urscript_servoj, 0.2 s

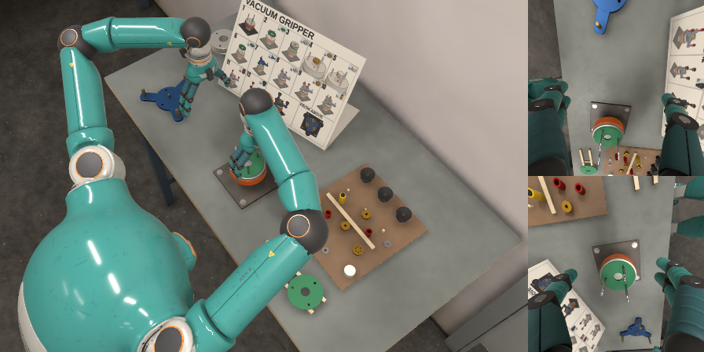R joints 134 25 -77 79 -70 93 84, 438 113 179, 2 1 -100, -100 1 -2, 112, tips 0 -65 146, 12 64 147, -12 64 147. L joints 124 103 -84 112 -69 97 47, 419 375 172, 0 0 -100, 98 17 0, 126, tips 0 75 145, 12 -74 147, -12 -74 147. Torso joints 411. Base. Camera 104 -501 1284, 25 44 -86, 87 -50 0
servoj([2.3446, 0.4424, -1.3435, 1.3754, -1.2135, 1.6181, 1.4662]) # right
rq_move(29) # right
set_thumb([0.000, -0.065, 0.146]) # right
set_index([0.012, 0.064, 0.147]) # right
set_middle([-0.012, 0.064, 0.147]) # right
servoj([2.1667, 1.7932, -1.4741, 1.9504, -1.2048, 1.6857, 0.8133]) # left
rq_move(0) # left
set_thumb([0.000, 0.075, 0.145]) # left
set_index([0.012, -0.074, 0.147]) # left
set_middle([-0.012, -0.074, 0.147]) # left
set_torso([0.411])
set_base([0.000, 0.000, 0.0000])

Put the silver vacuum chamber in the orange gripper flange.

servoj([2.3091, 0.5751, -1.3367, 1.5102, -1.2075, 1.6256, 1.4585]) # right
servoj([2.1672, 1.7928, -1.4737, 1.9508, -1.2052, 1.6866, 0.8143]) # left
set_base([0.000, 0.000, 0.0001])
